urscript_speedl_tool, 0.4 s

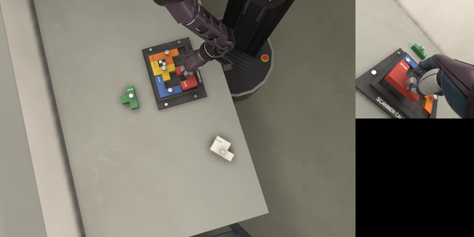R 50 1037 346, -6 100 -1, -93 -6 -36, 9, tips 12 32 105, 19 55 104, 4 52 103, -7 27 57, -16 28 52. Base. Camera 1130, 0 99 16, 100 0 0

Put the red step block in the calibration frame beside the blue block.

speedl(in_tool([0.001, -0.002, 0.011, 0.00, 0.00, 0.00]), a=5)
rq_move(253)
set_thumb([0.000, 0.000, 0.000])
set_index([0.000, 0.000, 0.000])
set_middle([0.000, 0.000, 0.000])
set_ring([0.000, 0.000, 0.000])
set_little([0.000, 0.000, 0.000])
set_base([0.000, 0.000, 0.000])
